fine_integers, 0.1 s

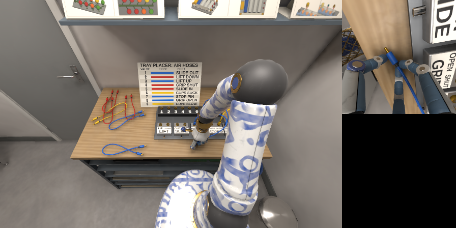R 397 -1 22, 0 0 -100, 76 -65 0, 19, tips 0 -36 147, 7 4 146, -8 4 147. Base. Head 0 50. Camera 18 151 734, 64 0 -77, 0 -100 0
39687,-74,2162,-28528,-13101,0,1933,0,-3595,14673,695,396,14648,-805,411,14709,0,0,0,2,8728

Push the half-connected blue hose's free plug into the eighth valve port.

38589,132,3742,-28530,-13102,-3,1634,0,-3603,14674,295,297,14448,-687,403,14670,-3,-20,0,0,8728
